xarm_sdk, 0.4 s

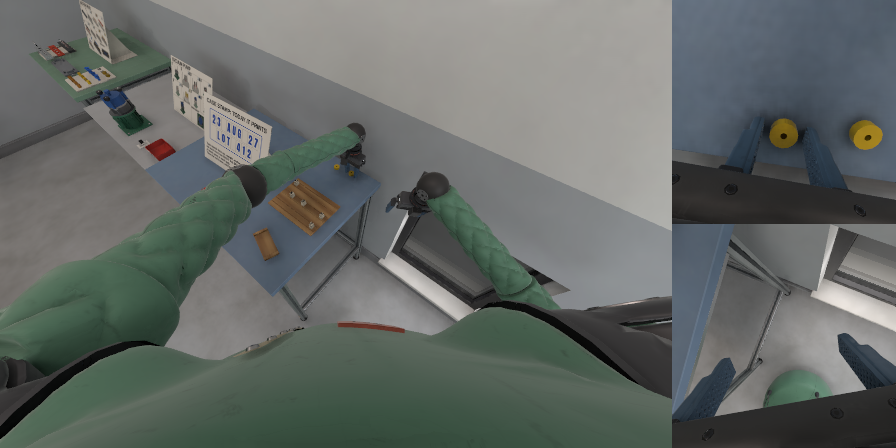R 584 -311 107, 28 8 -96, -18 -97 -14, 110. L 888 -161 17, 0 0 -100, 75 66 0, 42. Base. Camera 133 -13 798, 52 -5 -85, -10 -99 0
right.set_servo_cartesian([583.6, -311.1, 106.6, -171.9, -14.8, -12.4])
right.set_gripper_position(850)
left.set_servo_cartesian([888.0, -161.3, 17.1, 179.9, -0.3, 131.5])
left.set_gripper_position(323)
base.move(0.0, 0.0, 0.0)

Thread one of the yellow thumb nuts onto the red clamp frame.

right.set_servo_cartesian([583.4, -310.8, 106.7, -172.0, -14.8, -12.4])
left.set_servo_cartesian([887.9, -161.3, 21.5, 179.9, -0.3, 131.6])
left.set_gripper_position(122)
base.move(0.0, 0.1, 0.0)
